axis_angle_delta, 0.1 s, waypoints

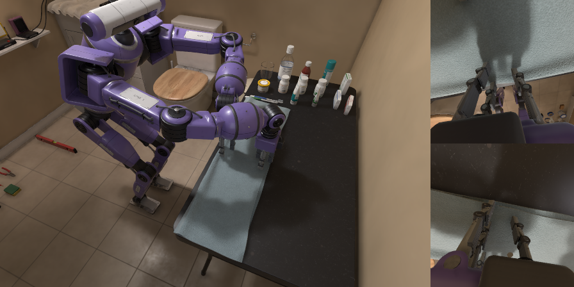R 749 -49 35, 0 0 -100, -2 -100 0, 44. L 573 -46 35, 0 0 -100, -2 -100 0, 44. Camera 811 -735 833, -26 64 -72, 93 38 0

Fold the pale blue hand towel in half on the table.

right position: 0.0 0.0 -0.8; rotation: 0.03 -0.06 -1.00 0.2
left position: 0.0 0.1 -0.8; rotation: 0.38 -0.83 -0.41 0.2
